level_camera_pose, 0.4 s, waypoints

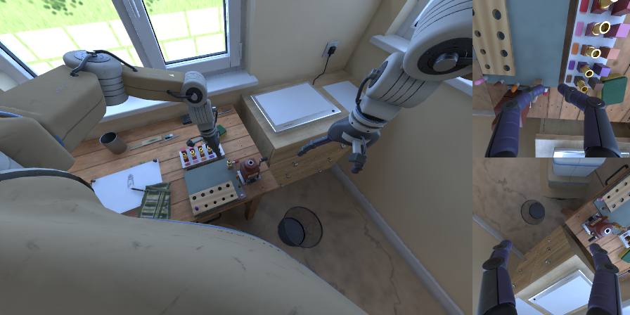R 255 377 228, 0 100 0, -93 0 37, 126, tips 0 -74 146, 0 74 147. L -86 560 379, 8 100 4, -48 0 88, 21, tips 0 19 146, 0 -18 147. Base. Camera 675, 0 84 54, 100 0 0
R564594307500600500407500537126t500500500i500500500 L478640345508600504452500588021t500500500i500500500 B500500500

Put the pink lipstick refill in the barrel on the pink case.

L500641312500600500429500571021t500499500
